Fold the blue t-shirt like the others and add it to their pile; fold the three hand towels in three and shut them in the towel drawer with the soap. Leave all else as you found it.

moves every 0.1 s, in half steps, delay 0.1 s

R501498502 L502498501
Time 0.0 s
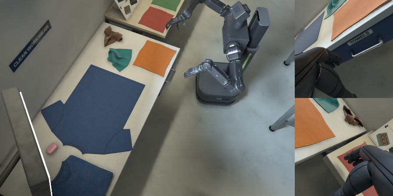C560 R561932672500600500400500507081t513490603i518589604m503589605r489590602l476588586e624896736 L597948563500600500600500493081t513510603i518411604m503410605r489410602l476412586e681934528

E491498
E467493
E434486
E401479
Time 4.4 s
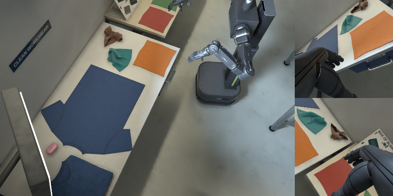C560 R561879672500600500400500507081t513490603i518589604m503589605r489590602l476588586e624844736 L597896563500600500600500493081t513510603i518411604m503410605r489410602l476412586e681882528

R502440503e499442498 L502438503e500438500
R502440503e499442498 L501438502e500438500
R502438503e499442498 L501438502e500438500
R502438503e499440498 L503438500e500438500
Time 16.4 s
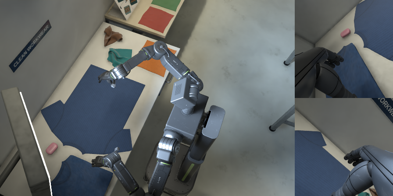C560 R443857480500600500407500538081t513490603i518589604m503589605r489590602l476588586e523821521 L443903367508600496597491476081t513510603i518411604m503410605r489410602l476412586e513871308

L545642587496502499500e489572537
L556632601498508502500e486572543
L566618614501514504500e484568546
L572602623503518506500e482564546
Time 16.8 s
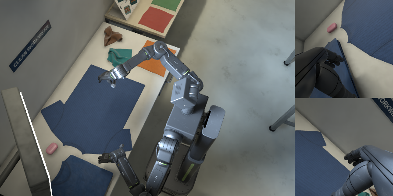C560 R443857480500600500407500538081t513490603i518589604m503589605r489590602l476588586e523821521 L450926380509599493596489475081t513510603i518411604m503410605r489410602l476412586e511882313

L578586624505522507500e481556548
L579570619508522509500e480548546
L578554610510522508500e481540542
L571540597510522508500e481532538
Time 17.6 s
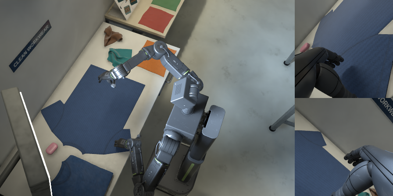C560 R443857480500600500407500538081t513490603i518589604m503589605r489590602l476588586e523821521 L470944411501600499589499455081t513510603i518411604m503410605r489410602l476412586e506896326

L512502512502504502500
hold
hold
hold
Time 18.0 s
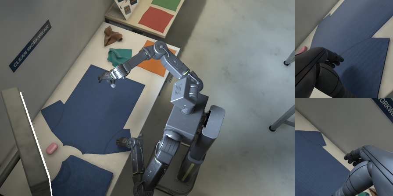C560 R443857480500600500407500538081t513490603i518589604m503589605r489590602l476588586e523821521 L472945414500600500588500453081t513510603i518411604m503410605r489410602l476412586e505897327

hold
hold
hold
L504498499
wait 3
R504500499
R504506491492500500500
R505520475471504497500
R509538449444508494500e499536518
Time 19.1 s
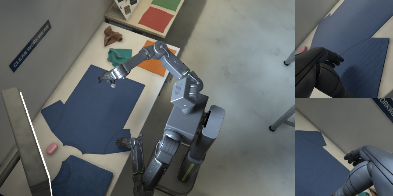C560 R443857480500600499407501538081t513490603i518589604m503589605r489590602l476588586e523821521 L472945413500600500588500453081t513510603i518411604m503410605r489410602l476412586e505897327

R516550424413516490500e504556530
R524550400379528482500e509572539
R529534385348542470500e515596546 L502498502
R530504389318560453500e526612552
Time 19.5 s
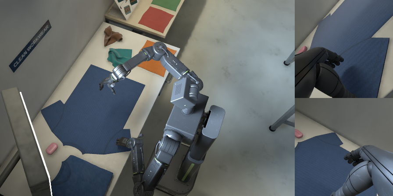C560 R445864468503592461411520540081t513490603i518589604m503590605r489590602l476588586e523828525 L472945413500600500588500453081t513510603i518411604m503410605r489410602l476412586e505897327

R521468415296578431500e539628556
R504440467277594406500e555644555
R479432541262604382500e573648553
R458454624250610362500
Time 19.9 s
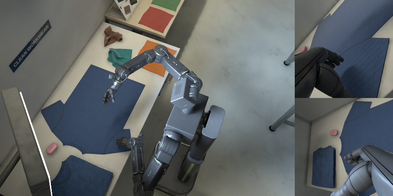C560 R448860450492513401440578515081t513490603i518589604m503590605r489590602l476588586e528846533 L472945414500600500588500453081t513510603i518411604m503410605r489410602l476412586e505897327

R448506701243612347500
R459582758240614341500
R492666782241614343500
R542740779246620350500e640596518
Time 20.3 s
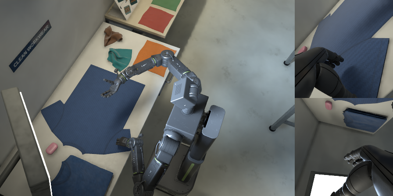C560 R438854476420447473486561422081t513490603i518589604m503590605r489590602l476588586e543867540 L472945414500600500588500453081t513510603i518411604m503410605r489410602l476412586e505897327

R598786752261626364500
R644794713284630380500
R672776669314628399500
R685738628345622413500e608524498
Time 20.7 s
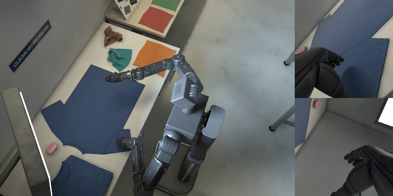C560 R448896520424543548438468429081t513490603i518589604m503590605r489590602l476588586e565881543 L472945414500600500588500453081t513510603i518411604m503410605r489410602l476412586e505897327

R680696592375612428500e593514497
R666652562401600439500e575506496
R642614540425584449500e558500497
R611578526448564461500e542498498
